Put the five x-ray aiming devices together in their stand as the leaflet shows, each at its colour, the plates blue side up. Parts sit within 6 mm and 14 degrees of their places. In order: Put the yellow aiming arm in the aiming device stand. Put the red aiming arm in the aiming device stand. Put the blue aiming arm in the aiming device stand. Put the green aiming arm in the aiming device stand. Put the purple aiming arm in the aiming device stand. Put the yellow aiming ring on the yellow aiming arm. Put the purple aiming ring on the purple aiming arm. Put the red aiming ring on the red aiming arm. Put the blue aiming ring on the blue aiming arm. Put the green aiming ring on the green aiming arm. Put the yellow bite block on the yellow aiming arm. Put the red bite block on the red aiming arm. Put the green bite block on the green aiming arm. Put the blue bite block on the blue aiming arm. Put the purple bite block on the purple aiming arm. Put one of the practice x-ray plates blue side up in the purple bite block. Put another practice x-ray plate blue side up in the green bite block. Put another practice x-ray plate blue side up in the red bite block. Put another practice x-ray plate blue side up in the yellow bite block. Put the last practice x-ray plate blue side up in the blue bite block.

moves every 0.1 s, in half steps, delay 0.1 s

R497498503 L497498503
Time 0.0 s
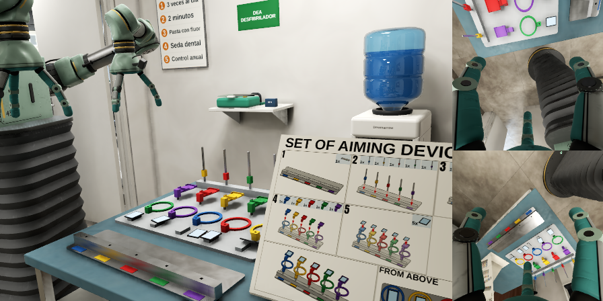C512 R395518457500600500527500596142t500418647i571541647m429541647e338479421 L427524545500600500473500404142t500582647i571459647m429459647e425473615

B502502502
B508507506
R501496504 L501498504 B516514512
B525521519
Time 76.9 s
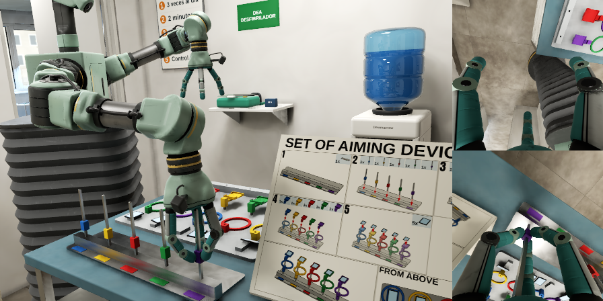C512 R485581414508599493416511554012t500486646i512507646m487507646e415513446 L476524608500600500508500400142t500582647i571459647m429459647e450473673

R495516503
R495512503
Rt500505498i492497496m509497496
Rt500502500i497499499m503499499
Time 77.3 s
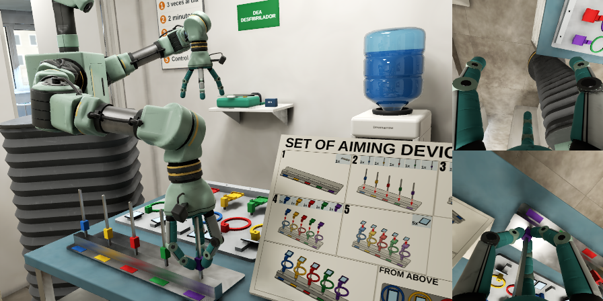C512 R485585414508599493416511554012t500486646i512507646m487507646e416514446 L476524608500600500508500400142t500582647i571459647m429459647e450473673

Rt500499500i501500500m499500500
Rt500498500i502501500m498501500
R498496501t500497500i503502500m497502500
Rt500496500i503502500m497502500
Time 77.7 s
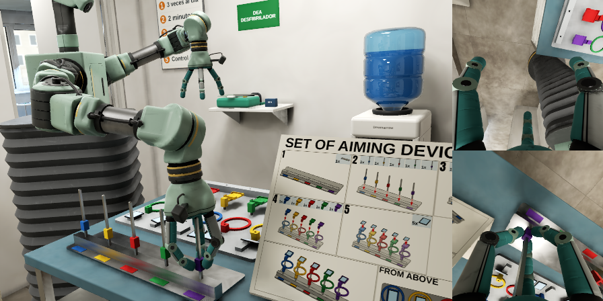C512 R485585414508599493416511554017t500484646i514508646m485508647e416514446 L476524608500600500508500400142t500582647i571459647m429459647e450473673

Rt500495500i505503500m495503500
Rt500495500
hold
hold
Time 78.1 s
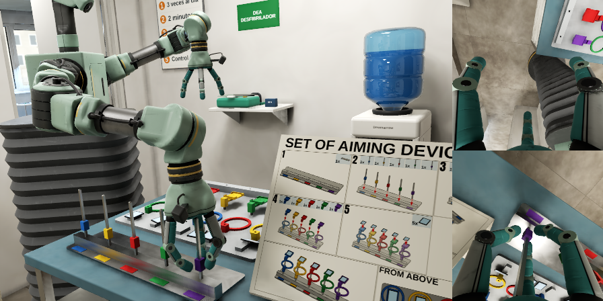C512 R485585414508599493416511554027t500478646i519511646m481511647e416514446 L476524608500600500508500400142t500582647i571459647m429459647e450473673

hold
hold
R497476503m501500500
R497454503
R498418501
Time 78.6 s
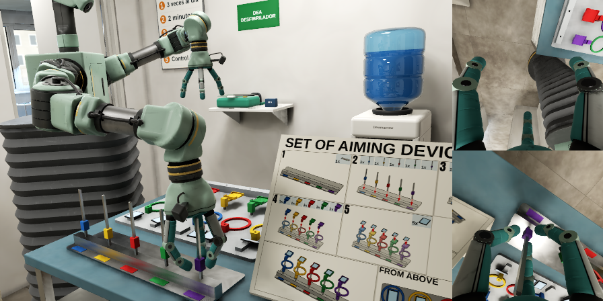C512 R485583414508599493416511554029t500477646i519511646m480511647e416514446 L476524608500600500508500400142t500582647i571459647m429459647e450473673

R496394501
R497376503
R500376510500502500500
R513406532502508500500
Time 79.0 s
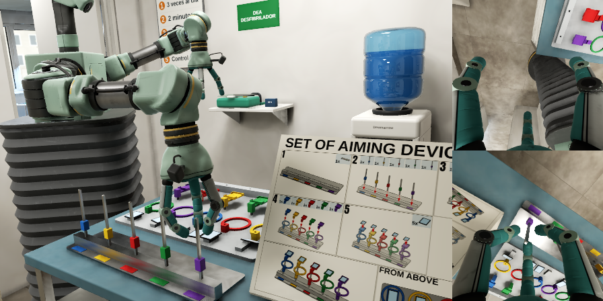C512 R485563414509599493416511554029t500477646i519511646m481511647e414507445 L476524608500600500508500400142t500582647i571459647m429459647e450473673

R529448559501516502500
R542498581503524503500
R546530590503532503500
R547552594504534501500
